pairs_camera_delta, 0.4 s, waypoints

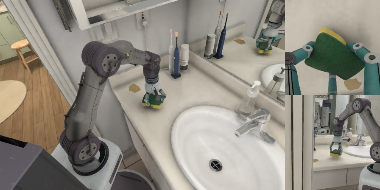R 58 25 811, 12 71 69, -95 -12 29, 55, tips 0 -37 124, 28 16 125, -28 16 124. Camera 1446, -12 -71 -69

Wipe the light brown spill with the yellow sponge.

position x=-53 y=-25 z=+28 rotation rx=+1.8 ry=+10.7 rz=+10.4 grip=-15 thumb thumb_x=+0 thumb_y=+4 thumb_z=+0 index index_x=-6 index_y=-3 index_z=-1 middle middle_x=+7 middle_y=-4 middle_z=-2
